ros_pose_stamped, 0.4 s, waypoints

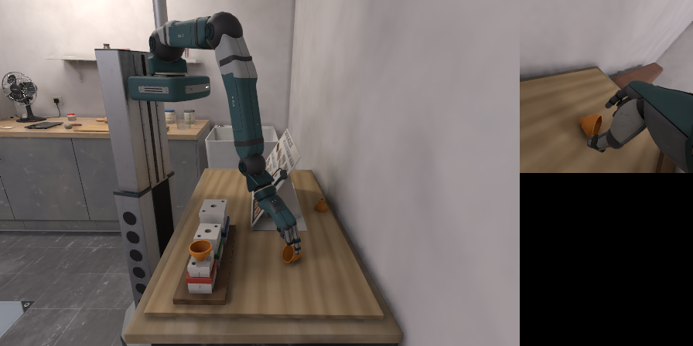R 564 -306 79, 20 16 -97, 61 -80 0, 44, tips 15 7 124, 15 87 126, 7 44 74. Base. Camera 626 -952 528, -21 91 -36, 97 24 2
pose: {position: {x: 0.5639, y: -0.3056, z: 0.0792}, orientation: {x: -0.940, y: -0.317, z: -0.121, w: 0.043}}
gripper: {position: 0.0437}
thumb: {thumb_x: 0.0148, thumb_y: 0.0066, thumb_z: 0.1243}
index: {index_x: 0.0145, index_y: 0.0869, index_z: 0.1258}
middle: {middle_x: 0.0066, middle_y: 0.0438, middle_z: 0.0742}
base: {forward: 0.0000, left: 0.0000, turn_left: 0.000}

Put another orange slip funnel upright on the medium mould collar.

pose: {position: {x: 0.5624, y: -0.3058, z: 0.0453}, orientation: {x: -0.942, y: -0.307, z: -0.130, w: 0.043}}
gripper: {position: 0.0440}
thumb: {thumb_x: 0.0147, thumb_y: 0.0062, thumb_z: 0.1244}
index: {index_x: 0.0146, index_y: 0.0871, index_z: 0.1258}
middle: {middle_x: 0.0066, middle_y: 0.0438, middle_z: 0.0743}
